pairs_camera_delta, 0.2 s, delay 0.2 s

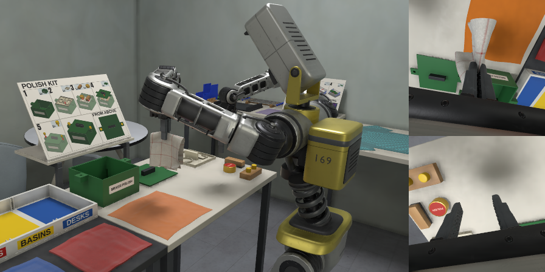R 83 47 1536, -5 96 27, -57 19 -80, 50. L -134 0 1338, -5 96 27, -57 20 -80, 3. Base. Camera 610, 4 -96 -27

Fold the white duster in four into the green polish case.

R: position x=-2 y=+1 z=+2 rotation rx=-0.1 ry=+0.0 rz=-0.2 | L: position x=-3 y=+1 z=+2 rotation rx=-0.2 ry=+0.1 rz=-0.2 grip=-3 | base forward=+68 left=+0 turn_left=+0.1
